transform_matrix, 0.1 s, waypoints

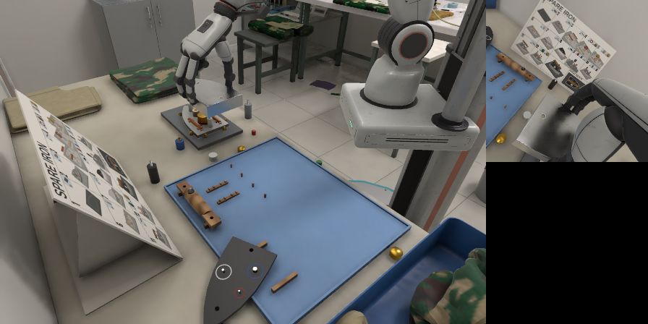R 602 134 168, -1 0 -100, 76 65 -1, 101, tips 22 4 177, 34 128 178, 9 126 178, -14 60 80, -31 60 72. Base. Camera 439 945 551, 7 -79 -61, -100 -8 -2
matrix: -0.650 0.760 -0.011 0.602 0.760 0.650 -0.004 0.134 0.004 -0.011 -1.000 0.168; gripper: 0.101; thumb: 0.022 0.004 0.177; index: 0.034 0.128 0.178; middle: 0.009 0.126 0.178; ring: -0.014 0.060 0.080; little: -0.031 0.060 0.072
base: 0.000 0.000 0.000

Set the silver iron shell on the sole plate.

matrix: -0.640 0.768 -0.001 0.652 0.768 0.640 -0.003 0.065 -0.002 -0.003 -1.000 0.144; gripper: 0.087; thumb: 0.022 0.038 0.175; index: 0.033 0.112 0.178; middle: 0.009 0.110 0.176; ring: -0.014 0.061 0.079
